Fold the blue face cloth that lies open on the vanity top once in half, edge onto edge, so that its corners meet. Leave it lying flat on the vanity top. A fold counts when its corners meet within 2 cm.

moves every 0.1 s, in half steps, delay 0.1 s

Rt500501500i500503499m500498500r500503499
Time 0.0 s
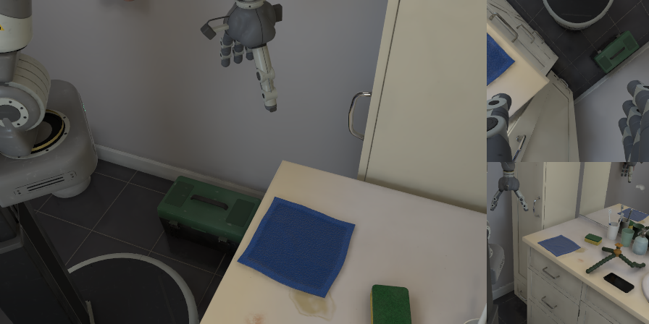C546 R497661469500600500463500593152t500408676i530590678m500590678r470590678e412549444

Rt500492495i500512494m500500499r500512494
Rt500506502i500512494m500487504r500512494
Rt500519507i500512494m500487504r500512494
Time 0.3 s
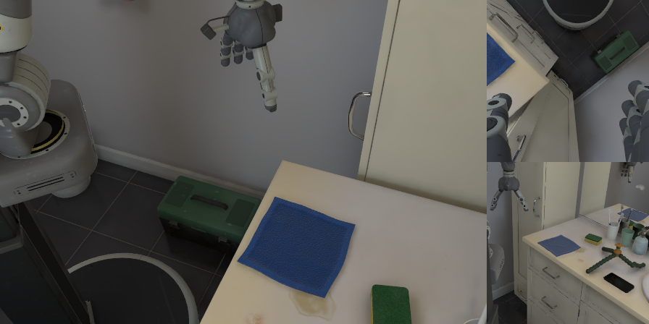C546 R497661469500600500463500593152t500406675i530596676m500589678r470596676e412549444

Rt500519508i500512493m500487504r500512493
Rt500519507i500512493m500487503r500512493
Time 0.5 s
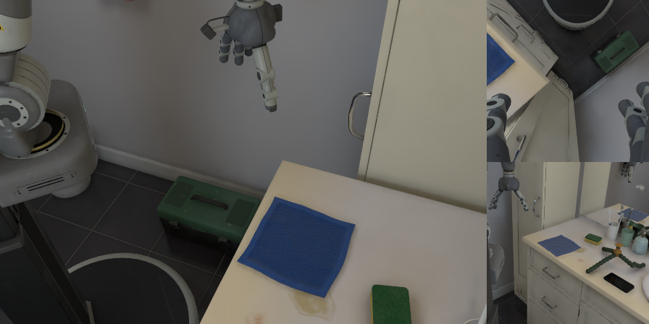C546 R497661469500600500463500593141t500415679i530603672m500579681r470603672e412549444

Rt500520505i500511492m500487502r500511492
Rt500520504i500511492m500487502r500511492
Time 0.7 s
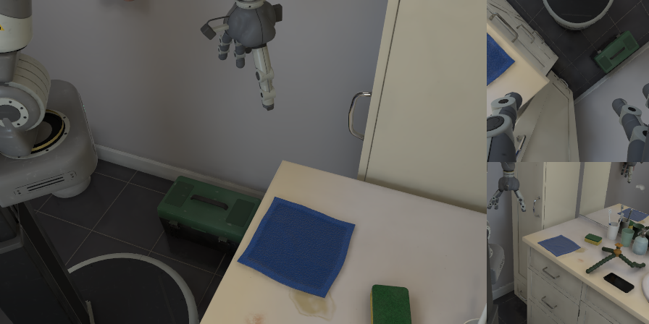C546 R497661469500600500463500593124t500425682i530611668m500572683r470611668e412549444

Rt500516504i500511492m500488502r500511492
Rt500513502i500508494m500490501r500508494
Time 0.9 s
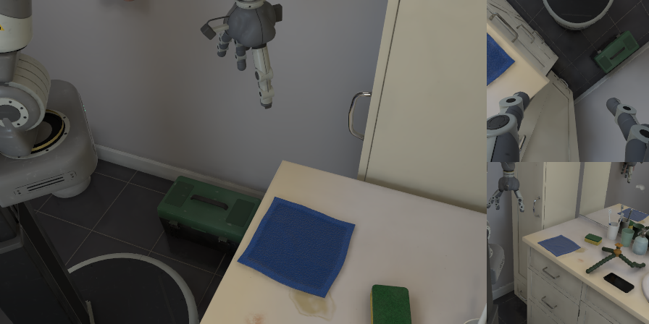C546 R497661469500600500463500593105t500436685i530617663m500565684r470617663e412549444

Rt500510501i500507494m500492500r500507494
Rt500506500
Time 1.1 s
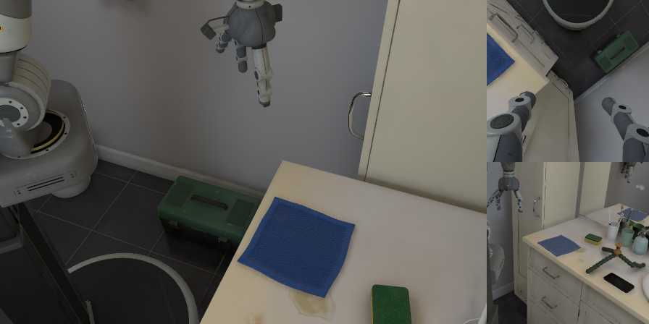C546 R497661469500600500463500593092t500443686i530622659m500558685r470622659e412549444

Rt500506500m500496500
Rt500507499m500496499
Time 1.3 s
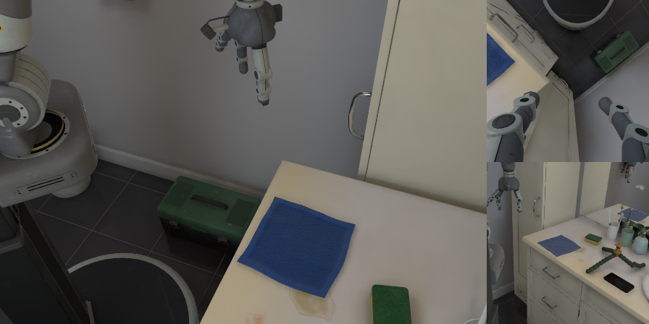C546 R497661469500600500463500593086t500446686i530625656m500555684r470625656e412549444

R502508483498496501500t500507499m500496499
R502520455498490504500t500507499m500497499
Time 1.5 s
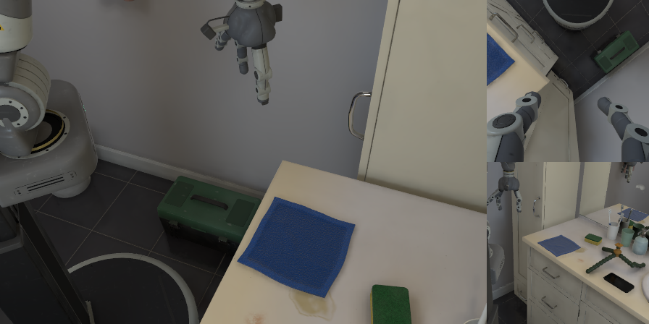C546 R497662469500600500463500593079t500450686i530626656m500553684r470626656e412549444

R505532427499482506500t500508499m500496499
R507542404499476508500t500508498m500496499
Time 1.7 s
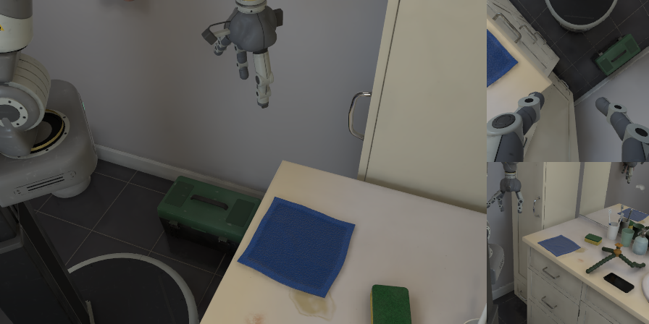C546 R497664463498600499458500591074t500454686i530626656m500551683r470626656e414550443

R508546393498476510500t500508498m500496499
R507548391498476510500t500508498m500496499
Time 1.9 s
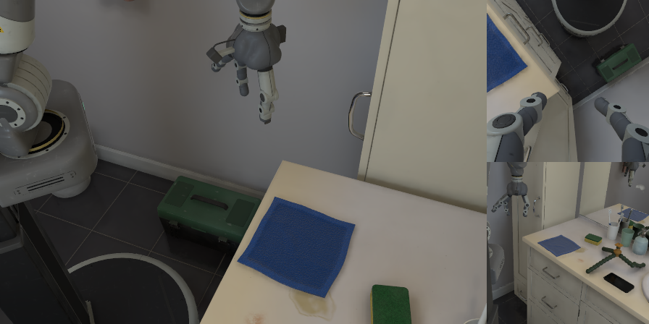C546 R498669451495600498450499586066t500459685i530626656m500548683r470626656e418551440

R507546391496474508500t500508498m500496499
R507546391496474508500t500508497m500496499
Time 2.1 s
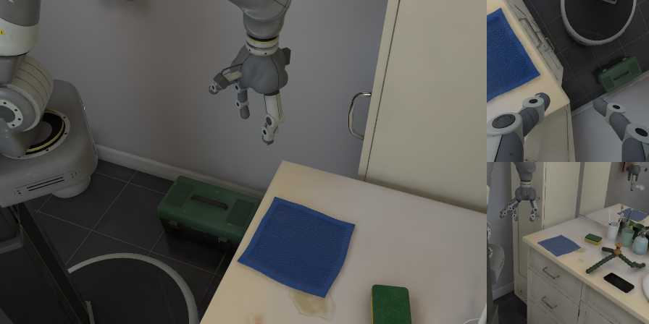C546 R499675439491600497442497581060t500463683i530626656m500546682r470626656e423553437

R508546393498474510500t500507497m500496499
R508548393496474508500t500507497m500497499
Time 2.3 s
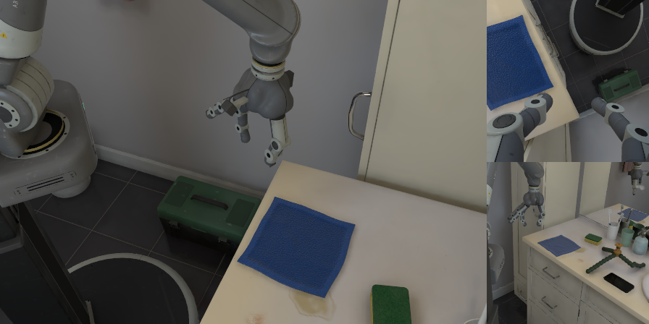C546 R500680427488599495434496575053t500468682i530626656m500544682r470626656e428556433

R505542408496478508500t500507497m500497499
R503530431497484505500t500507496m500497498
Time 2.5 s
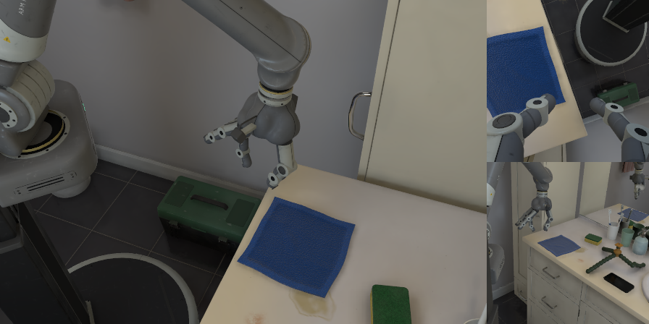C546 R500685415485599493427494568047t500472680i530626656m500542681r470626656e433559430

R503516459497490503500t500507496m500497498
R500506484m500497498
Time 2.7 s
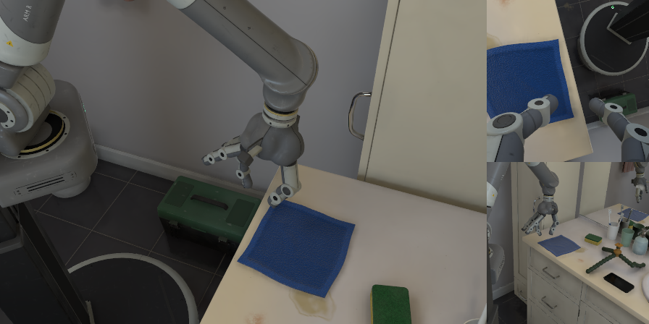C546 R501688408484598492423493564041t500476678i530626656m500540680r470626656e435560428

Rm500497499
Rm500498499
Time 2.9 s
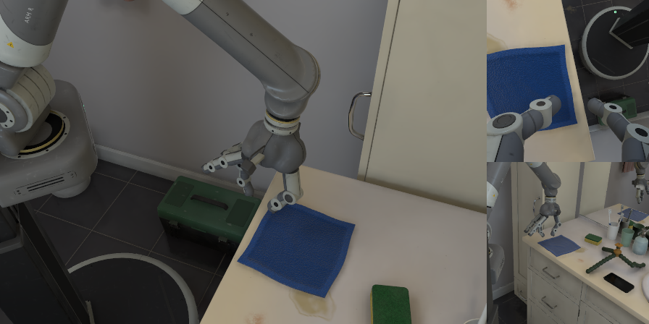C546 R501688407483598491423493563036t500479676i530626656m500538679r470626656e435560428

hold
hold
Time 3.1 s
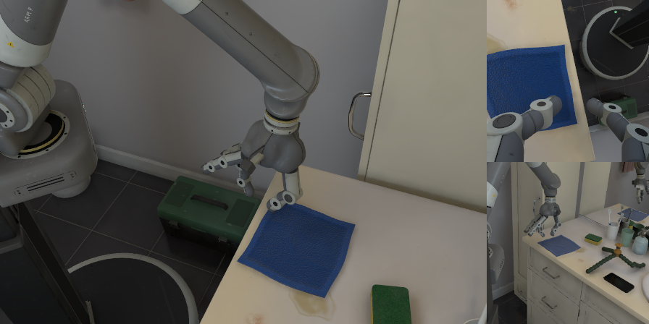C546 R501688408484598491423493563034t500480676i530626656m500537678r470626656e435560428

R500524497
R502550496
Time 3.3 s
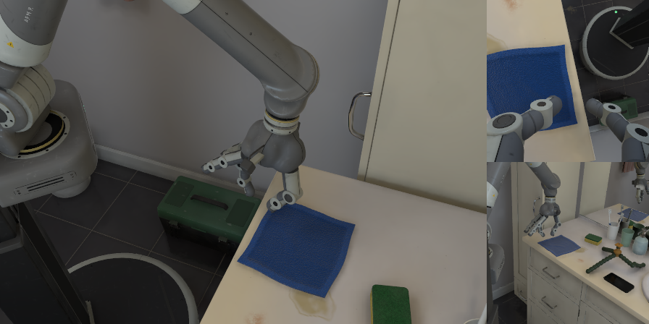C546 R501690407484598491423493563033t500480676i530626656m500536678r470626656e436561428

R502564496
R502562496
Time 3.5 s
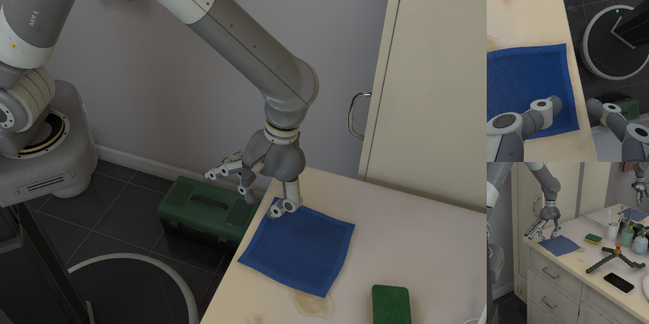C546 R501697407483598491423493563033t500480676i530626656m500536678r470626656e440564427

R500546497
R499530498
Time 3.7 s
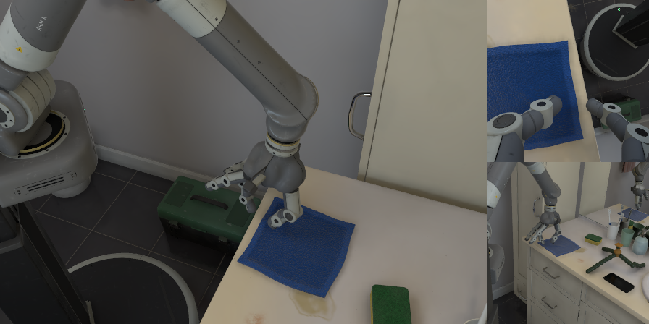C546 R501703407483598491423493563033t500480676i530626656m500536678r470626656e443566426

R500514500
R500504500
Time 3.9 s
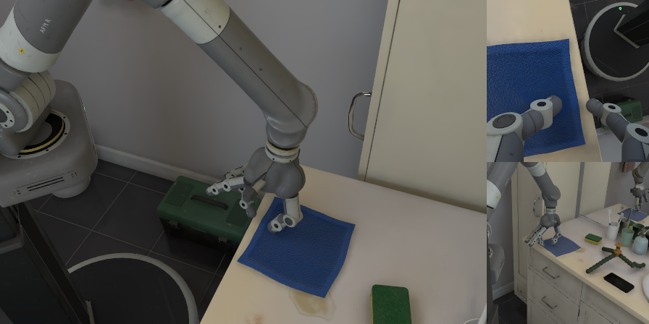C546 R501705406483598491423493563033t500480676i530626656m500536678r470626656e444567426

hold
hold
R500504500502498499500
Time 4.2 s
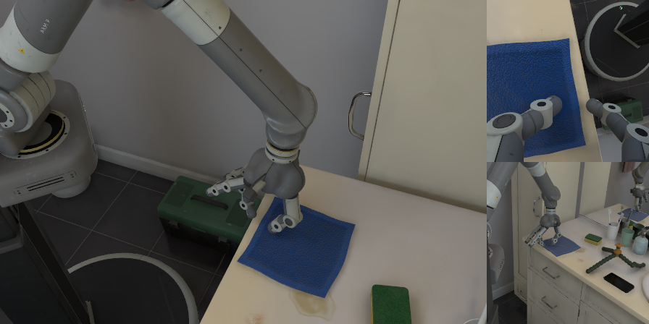C546 R501705406484598491423493563033t500480676i530626656m500536678r470626656e444567426

R498512501
R497514500
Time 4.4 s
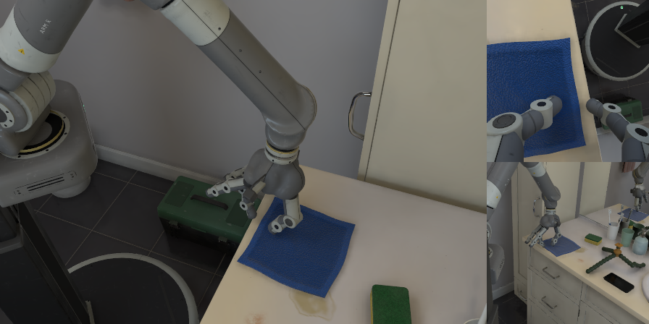C546 R501706406484598491422493563033t500480676i530626656m500536678r470626656e444567425

R498510501
R500506500
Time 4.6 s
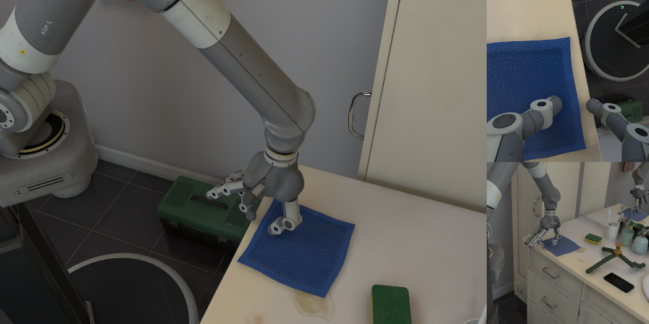C546 R501707406484598491422493563033t500480676i530626656m500536678r470626656e445568425

R499504498
R491504502
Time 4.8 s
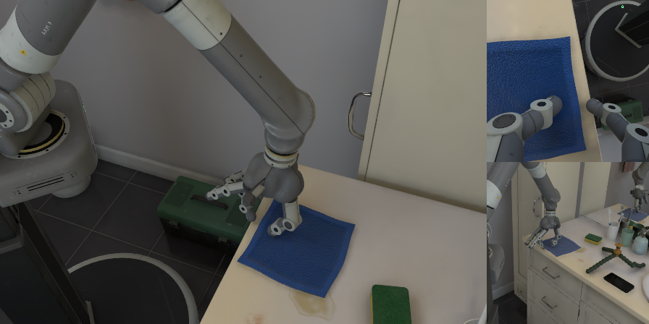C546 R501708406484598491422493563033t500480676i530626656m500536678r470626656e445568425

R478506508500498500500
R470508511495496494500
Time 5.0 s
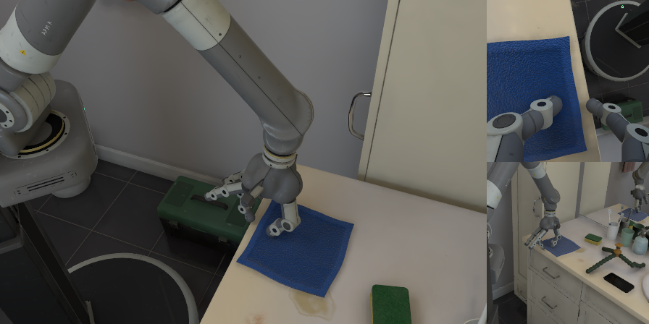C546 R499708407484598491422493562033t500480676i530626656m500536678r470626656e444567425

R469510512486494483500
R470510514480494475500
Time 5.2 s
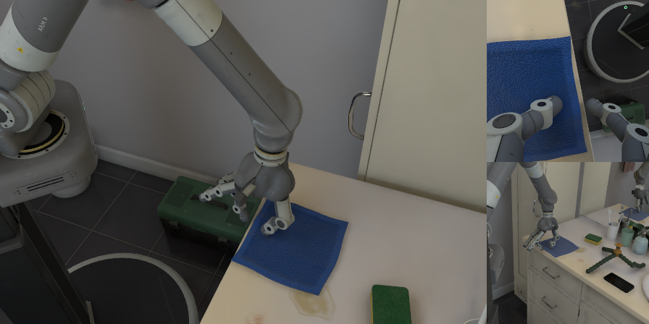C546 R496709408491599486421502561033t500480676i530626656m500536678r470626656e441564429

R470510514477494472500
R472512510477494472500
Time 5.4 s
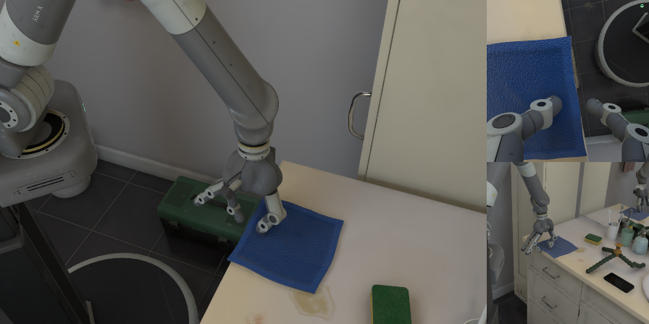C546 R493710409502597477420516558034t500479676i530626656m500536678r470626656e437561435

R465512479479500474500
R447520438481514477500
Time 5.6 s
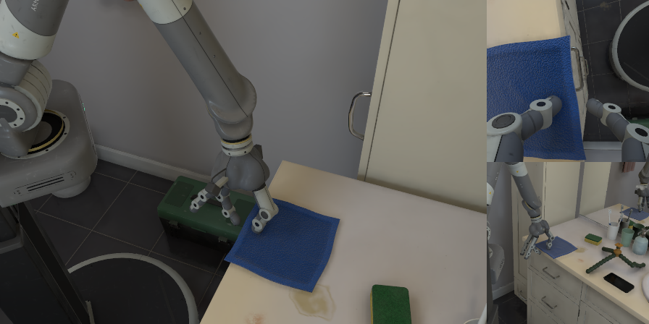C546 R490711407513594469422529556034t500479676i530626656m500536678r470626656e435560444

R420538420486526480500
R432512413482526484500
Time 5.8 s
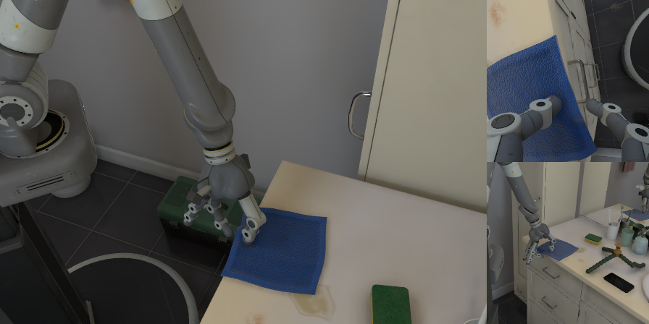C546 R484712400519591464430538561037t500476676i530626656m500536678r470626656e436562455

R494490489482498491500
R554488605489464496500t500503500
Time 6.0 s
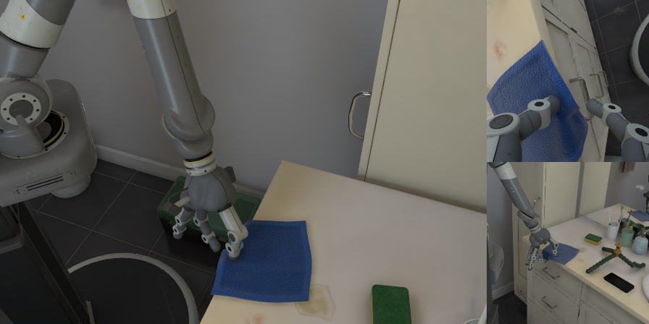C546 R482711396522588458433545559035t500478676i530626656m500536678r470626656e437566469

R546492620496466498500
R515498560
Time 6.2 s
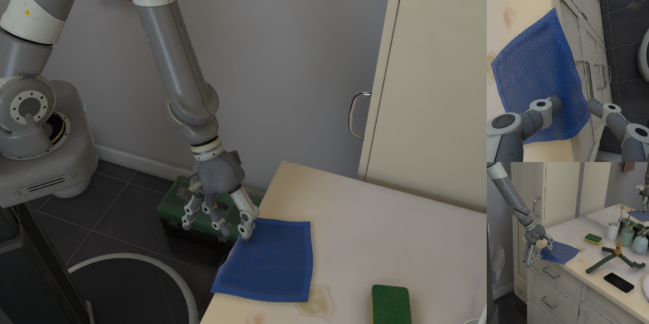C546 R487710411529587459426547548034t500479676i530626656m500536678r470626656e431567478

hold
R501502494501500502500
